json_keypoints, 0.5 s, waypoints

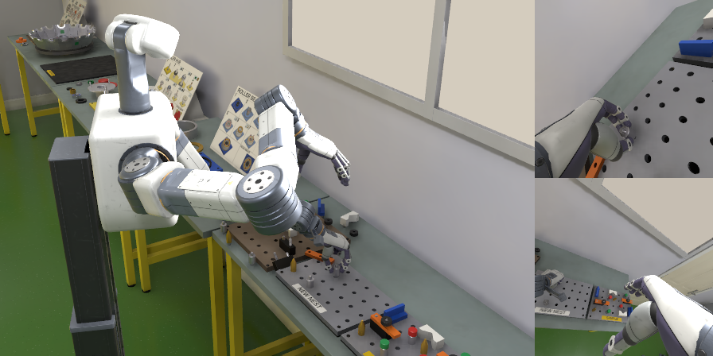R 461 -150 454, 0 0 -100, 100 0 0, 96, tips 15 -12 123, 21 106 124, 4 106 125, -13 107 122, -28 104 102. L 582 79 33, 3 2 -100, -99 -11 -4, 14, tips 15 -32 124, 24 -62 125, 6 -60 125, -10 -43 56, -22 -42 51. Base. Camera 133 -1459 1126, 14 88 -44, 99 -16 -1
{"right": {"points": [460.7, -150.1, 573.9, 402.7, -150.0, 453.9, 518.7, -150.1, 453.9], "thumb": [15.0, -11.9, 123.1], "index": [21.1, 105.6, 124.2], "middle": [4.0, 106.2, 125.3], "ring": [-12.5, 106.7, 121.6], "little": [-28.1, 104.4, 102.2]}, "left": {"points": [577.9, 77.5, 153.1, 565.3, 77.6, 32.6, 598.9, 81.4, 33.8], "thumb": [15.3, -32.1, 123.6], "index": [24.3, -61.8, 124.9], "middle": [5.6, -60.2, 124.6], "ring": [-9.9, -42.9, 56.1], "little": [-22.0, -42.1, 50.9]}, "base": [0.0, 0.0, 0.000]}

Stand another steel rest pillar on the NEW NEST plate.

{"right": {"points": [460.5, -150.0, 574.0, 402.5, -149.9, 454.0, 518.5, -150.0, 454.0]}, "left": {"points": [576.9, 77.8, 143.1, 571.0, 78.6, 22.8, 591.3, 80.9, 23.6], "thumb": [16.3, -44.3, 119.9], "index": [23.1, -55.6, 123.1], "middle": [5.6, -55.2, 122.7], "ring": [-9.9, -43.1, 56.4], "little": [-21.6, -42.1, 51.1]}, "base": [0.0, -0.1, 0.000]}
